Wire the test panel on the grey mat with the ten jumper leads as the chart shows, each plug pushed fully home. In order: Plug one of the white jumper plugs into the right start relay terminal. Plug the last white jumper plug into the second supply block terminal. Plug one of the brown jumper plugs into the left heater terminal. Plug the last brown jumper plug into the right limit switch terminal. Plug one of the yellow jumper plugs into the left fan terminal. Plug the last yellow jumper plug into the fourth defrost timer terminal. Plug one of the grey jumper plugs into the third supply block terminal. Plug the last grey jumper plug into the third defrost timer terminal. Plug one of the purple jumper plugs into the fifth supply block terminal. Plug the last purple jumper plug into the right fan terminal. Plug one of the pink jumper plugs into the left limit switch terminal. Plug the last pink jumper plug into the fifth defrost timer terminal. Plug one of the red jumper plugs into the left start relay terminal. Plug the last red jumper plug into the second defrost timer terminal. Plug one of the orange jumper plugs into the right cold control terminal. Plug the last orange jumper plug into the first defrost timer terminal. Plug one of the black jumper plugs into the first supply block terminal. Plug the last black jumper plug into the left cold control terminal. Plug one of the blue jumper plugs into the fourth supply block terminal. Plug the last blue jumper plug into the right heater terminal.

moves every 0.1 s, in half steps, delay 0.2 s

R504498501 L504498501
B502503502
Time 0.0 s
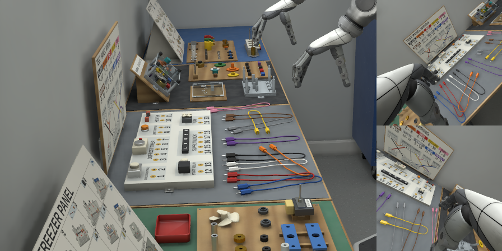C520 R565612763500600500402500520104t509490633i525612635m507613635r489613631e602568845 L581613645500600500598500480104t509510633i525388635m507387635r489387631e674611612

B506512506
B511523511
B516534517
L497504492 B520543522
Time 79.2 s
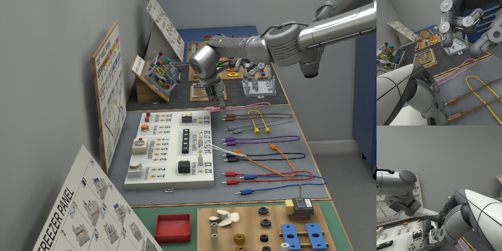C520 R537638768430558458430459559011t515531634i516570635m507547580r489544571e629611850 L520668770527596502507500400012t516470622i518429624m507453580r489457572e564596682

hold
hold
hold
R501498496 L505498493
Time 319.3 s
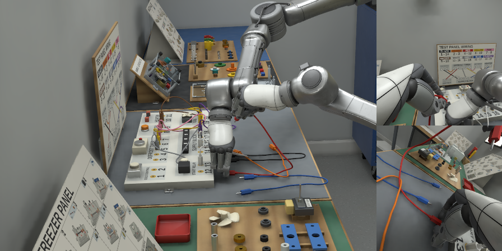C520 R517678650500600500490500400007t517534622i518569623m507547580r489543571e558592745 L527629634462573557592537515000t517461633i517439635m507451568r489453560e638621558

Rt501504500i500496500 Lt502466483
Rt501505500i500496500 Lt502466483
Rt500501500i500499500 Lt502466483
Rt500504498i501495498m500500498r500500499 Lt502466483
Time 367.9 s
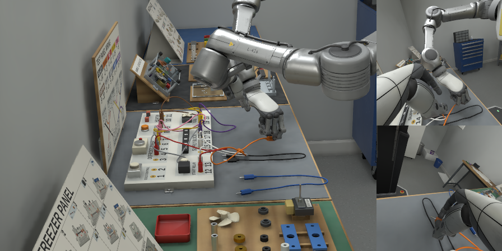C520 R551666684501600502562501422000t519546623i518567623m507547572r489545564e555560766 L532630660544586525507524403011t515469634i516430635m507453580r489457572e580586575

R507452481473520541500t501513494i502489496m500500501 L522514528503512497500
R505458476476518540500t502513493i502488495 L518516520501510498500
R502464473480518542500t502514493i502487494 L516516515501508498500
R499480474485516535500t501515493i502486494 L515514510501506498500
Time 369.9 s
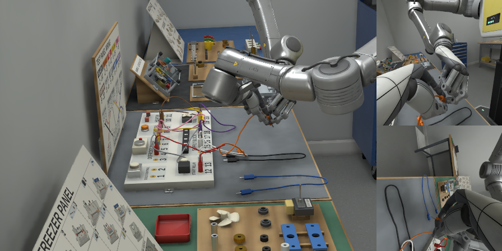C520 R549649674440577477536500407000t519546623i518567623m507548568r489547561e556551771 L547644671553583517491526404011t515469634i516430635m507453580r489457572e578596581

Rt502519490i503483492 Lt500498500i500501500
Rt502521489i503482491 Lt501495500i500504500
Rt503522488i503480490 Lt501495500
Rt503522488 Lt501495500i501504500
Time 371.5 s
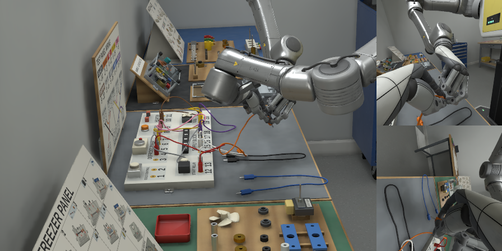C520 R549649674440577477536500407000t519547623i519567623m507549568r489547561e556551771 L547644671553583517491526404000t517460634i517438635m507453575r489457567e578596581

Rt503521487 Lt504465482m500500497r500499497
Rt502517491i503485493 Lt504465482m500500497r500499497
Rt501506497i501495498 Lt504465482m500500497r500499498
Rt500499500i499500500 Lt504465482m500499497r500499498
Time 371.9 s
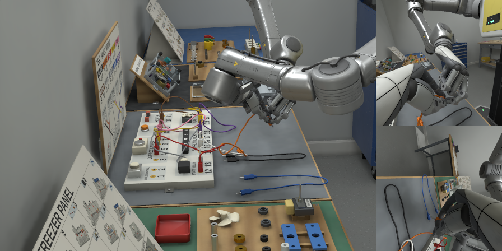C520 R549649674440577477536500407000t519547623i519567623m507549568r489547561e556551771 L547644671553583517491526404000t517459634i517438635m507453571r489456563e578596581

Ri499501500 Lt504465482r500499499
Rt500499500 Lt504465482r500498499
Rt500499500i500501500 Lt504465482
Rt500497500i500503500 Lt504465482
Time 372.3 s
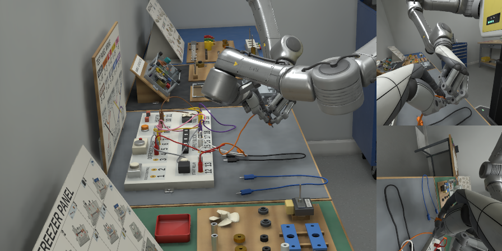C520 R549649674440577477536500407000t519546623i518568624m507549568r489547561e556551771 L546645671553583517491526404000t517459634i517438635m507452568r489454560e578596581

Rt498491500i499508500m500499503r500499503 Lt504465482
Rt498483499i499509500m500498507r500498506 Lt504464482
Rt497482499i499505500m500498508r500497507 Lt504464482
Rt499493499i499500500m500499507r500499506 Lt503471487i505528486m500500499
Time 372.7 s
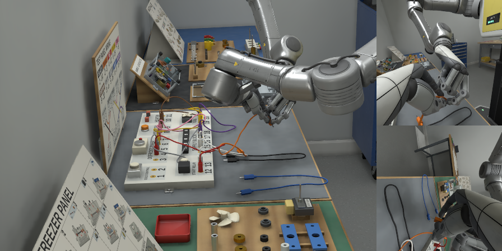C520 R549649674440577477536500407006t518539623i518574624m507548570r489546563e556551771 L547645671553583517491526404000t517459634i517438635m507451568r489453560e578596581

Rt500501500i500498500m500500505r500499504 Lt502479492i504520492m500499498r500500499
Ri500497500 Lt501483494i502516494
Ri500497500r500500501 Lt501483494m500499500
Ri500497500m500500501r500500501 Lt502482494m500501501
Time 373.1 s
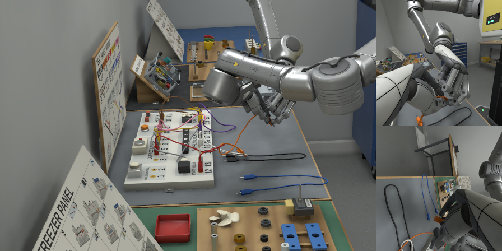C520 R549649674440577477536500407016t516529622i517576624m507547579r489543570e556551771 L547645671553583517491526404000t517460634i520438636m507451567r489453560e578596581

Lt502482494i503515494r500500501
R504498501i500497500 Lt502482493
R509494504 L502496501t502482493
R517488506 L497492501499498502500t502482493
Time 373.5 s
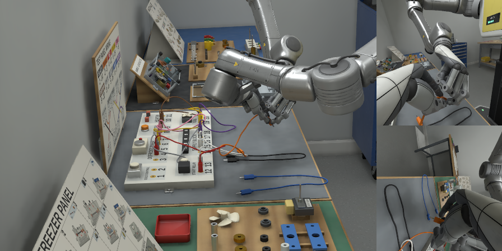C520 R549649674440577477536500407013t516531622i517573624m507547580r489543571e556551771 L547645671553583517491526404000t517461634i517438635m507452567r489453560e578596581

R530476511 L486480497499492504500t502482494i502516494
R539468515 L473468492497482507500t502482494
R535462514 L449466487495470513500t502482494
R526460510e509460505 L426470480494458517500t502482493
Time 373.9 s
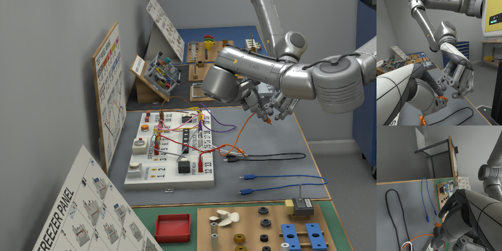C520 R554645675440577477536500407012t516531622i518571624m507547580r489543571e557548772 L544642670551584519495525403000t517460634i517438635m507452567r489453560e578595580

R519454507e511454504 L412478477491452518500t502480492i503518493
R513450505e514454508 L406486477489450517500t503477490i504521491e504466484
R509452505e514456509 L405494479487450518500t503473489i505525489e499468491
R507458505e514464509 L407498481485450518500t503470486i505528486e494470498
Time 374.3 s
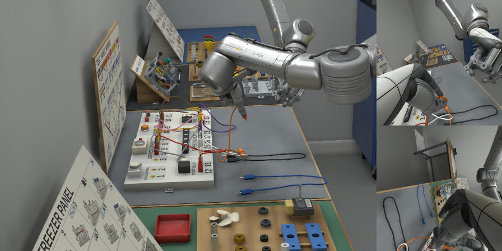C520 R559636677440577477536500407012t516531622i518571624m507547580r489543571e559539772 L527637666534590527523520405000t517460634i517438635m507452567r489453560e580589575

R506464502e512472509 L407502481483448515500t504467484i506531484
R504470501e510476508 L405508481482448514500t504465482i507534481
R503476503e508482507 L406512483480448512500t504465482
R503482503e506488507 L408516484480448512500t504465482
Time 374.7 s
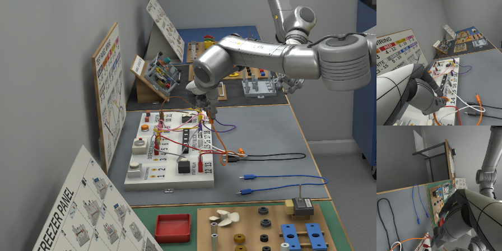C520 R559628677440577477536500407012t516531622i518571624m507547580r489543571e562530774 L505638661515596525555513417000t517458634i517438635m507452567r489453560e579581574

Re502498505 L410524485479448509500t504465482
R501500503 L413532486478448507500t504465482i507535481
R501502503 L418538486479448505500t504465482
L427544489480452503500t504465482
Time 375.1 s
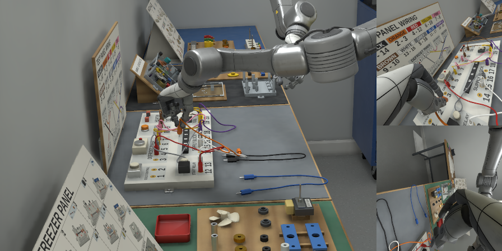C520 R560625678440577477536500407012t516531622i518571624m507547580r489543571e563527774 L486641657504599516579507438000t517458634i518438635m507452567r489453560e574579580

L445548492484462502500t504465482
L463546496489474502500t504465482
L480544497492486503500t504465482
L492540499t504465482
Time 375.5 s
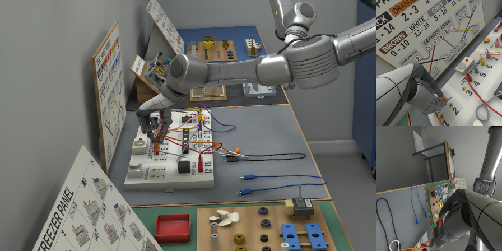C520 R559625678440577477536500407012t516531622i518571624m507547580r489543571e563527774 L469652653501600502595500470000t517458634i517439635m507452567r489453560e567586593

L500524500t504465482
L502506501t504465482
Lt504465482
Lt504465482
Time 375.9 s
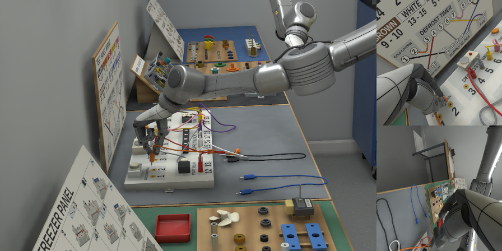C520 R560625678440577477536500407012t516531622i518571624m507547580r489543571e563527774 L467659653500600500596500473000t517458634i517439635m507452567r489453560e566591598

R502498501 L504500501499500497500t504465482
R497492503501504498500 L501502503498500489500t504465482
R489488506501510496500 L499502502496500481500t504465482
R482498508502522490500 L499500504498500478500t504465482
R477510508504534484500 L499502504498500478500t504465482
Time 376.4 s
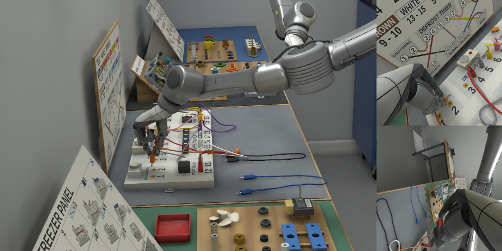C520 R559625678440577478535500406012t516531622i518571624m507547580r489543571e563526774 L467660652503600499596497473000t517458634i517439635m507452567r489453560e565590600

R473520509503544482500e498488461 L500504504497500486500t504465482
R471524508501548481500 L502506501498500495500t504465482
R473528509500550478500 L504506500t504465482
R473528509500550478500 L504506500t504465482
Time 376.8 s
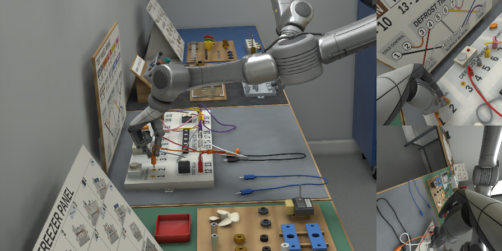C520 R554627680446584493512500401012t516531622i518571624m507547580r489543571e564523769 L467661653518598498595482473000t517458634i517439635m507452567r489453560e560588609

R472530511497552480500 L504506501t504465482
R472530511493552480500e489520485 L504506501t504465482
R474532511491550479500e488528493 Lt504464482
R473534513490550481500e486534497 Lt504464482
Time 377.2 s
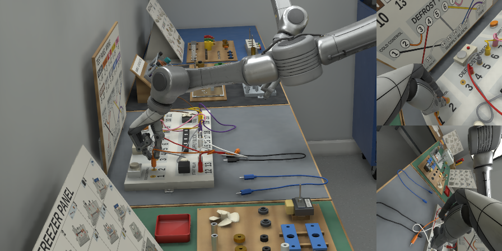C520 R548634683462592511474500403012t516531622i518571624m507547580r489543571e562525763 L467662652518598498595482473000t517458634i517439635m507452567r489453560e560588610

R472534513488550482500e486540503 Lt504464482
R473534513487550484500e486544509 Lt504465482
R475534514484550485500e486552514 Lt504465482
R475534514483548487500e487554523 Lt504465482
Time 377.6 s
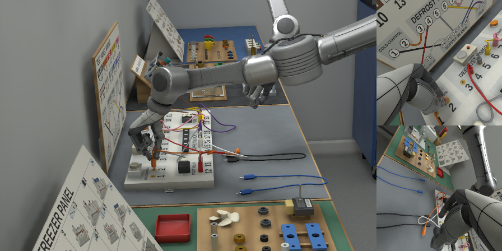C520 R542642685482597514440500420012t516531622i518571624m507547580r489543571e560531763 L467663652518598497595482473000t517458634i517439635m507452567r489453560e560589610

R475534514481548488500e489558524 Lt504464482
R477536515480550490500e490562526 Lt504464482
R479536516479550492500e493566525 Lt504465482
R479536516479550494500e494568526 Lt504465482
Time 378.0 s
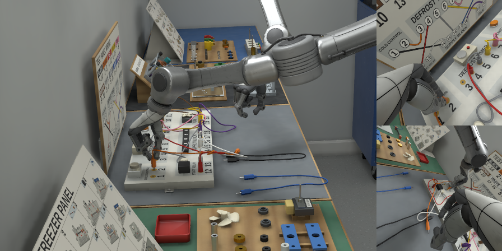C520 R537650688497600506414500448012t516531622i518571624m507547580r489543571e557542767 L467663653518598497595482474000t517458634i517439635m507452567r489453560e560589610

R480536514477550498500e496572526 Lt504464482
R482538512477548500500e499574519 Lt504465482
R486538514478546500500e500574517 Lt504465482
R489534511482542502500 Lt504465482
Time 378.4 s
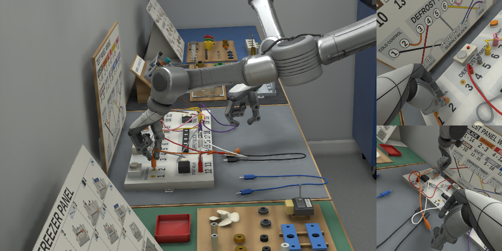C520 R532658690502599489401500484012t516531622i518571624m507547580r489543571e556556772 L467663653518598497595482474000t517458634i517439635m507452567r489453560e560589610

R491532507489530502500 Lt504464482
R494528504493518502500 Lt504464482
R497516503495508502500 L504502501t504465482
Lt504465482
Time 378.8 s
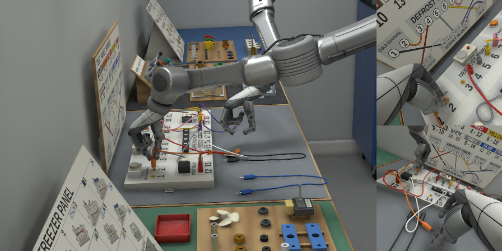C520 R529666692497597476401500514012t516531622i518571624m507547580r489543571e556570775 L467663653518598497595482474000t517458634i517439635m507452567r489453560e560589610

Lt504464482
Lt504464482
R503500499 L504504501t504465482
R500512494500504500500 L501508503499500497500t504465482
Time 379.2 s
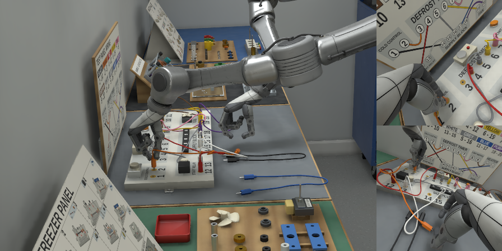C520 R528668692495597474402500518012t516531622i518571624m507547580r489543571e557574776 L467663653518598497595482474000t517458634i517438635m507452567r489453560e560589610

R501524487500506500500 L501514503498500495500t504464482
R501530487502506501500e497522473 L501514503498500495500t504464482
R500532489502506501500 L504516501t504464482
R498528493 L504518500t504464482
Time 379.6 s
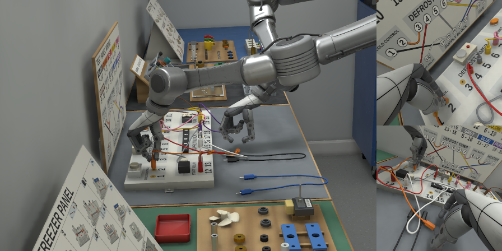C520 R528671690495597475402500521012t516531622i518571624m507547580r489543571e557577774 L466664653520598497594479474000t517458634i517438635m507452567r489453560e560589613

R501522498 L504522500t504464482
R500516500 Lt504464482
R500510500 Lt504464482
R500506500 Lt504464482
